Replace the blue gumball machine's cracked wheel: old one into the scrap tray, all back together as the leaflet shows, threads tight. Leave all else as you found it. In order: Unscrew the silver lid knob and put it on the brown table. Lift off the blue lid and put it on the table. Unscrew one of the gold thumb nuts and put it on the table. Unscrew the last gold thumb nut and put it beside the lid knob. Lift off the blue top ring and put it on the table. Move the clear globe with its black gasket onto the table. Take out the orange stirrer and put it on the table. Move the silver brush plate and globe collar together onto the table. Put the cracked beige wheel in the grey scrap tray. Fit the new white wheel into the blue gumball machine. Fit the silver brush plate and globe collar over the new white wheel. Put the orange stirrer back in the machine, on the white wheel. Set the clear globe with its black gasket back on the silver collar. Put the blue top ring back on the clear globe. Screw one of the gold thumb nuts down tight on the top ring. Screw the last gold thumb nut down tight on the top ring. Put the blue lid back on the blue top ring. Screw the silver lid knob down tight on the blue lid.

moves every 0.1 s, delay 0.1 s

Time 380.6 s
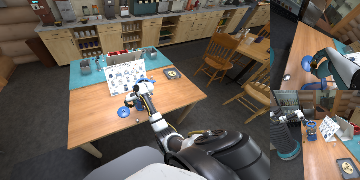C547 R493663358500600500400500505018t515531624i524564625m506564625r490542556l478542551e539626285 E475548

R503443520499491500500
R503443520500490500500
R503445522500490500500
R504450525500490500500
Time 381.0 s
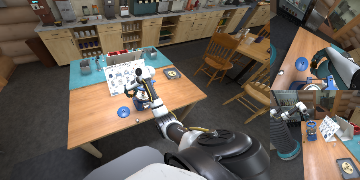C547 R494642366500600500400500492018t515531624i524564625m506564625r490542556l478542551e538618299 E475548

R505466530500491500500
R506485533500491500500
R506500530500493500500
R504505523500495500500
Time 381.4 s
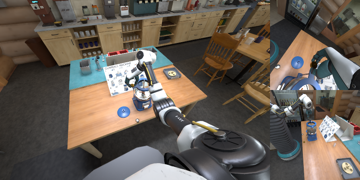C547 R497629378500600500402500479018t515531624i524564625m506564625r490542556l478542551e535605313 E475548

R502504511
R500500503
hold
hold
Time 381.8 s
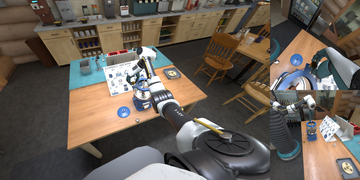C548 R498631384500600499403499475018t515531624i524564625m506564625r490542556l478542551e533598317 E475548

hold
hold
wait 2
R500497497
hold
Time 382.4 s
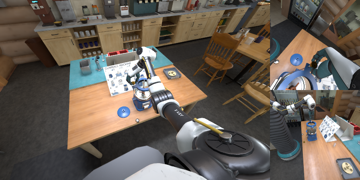C548 R498631384500600500403500475018t515531624i524564625m506564625r490542556l478542551e533599317 E475548

R500498498
hold
hold
R499502498
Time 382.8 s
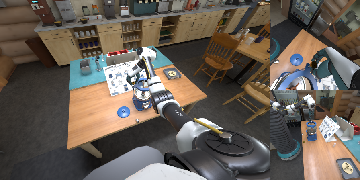C548 R498631384500600500403500475018t515531624i524564625m506564625r490542556l478542551e533599317 E475548

R499505497
R500508497
R500507497
R500507498
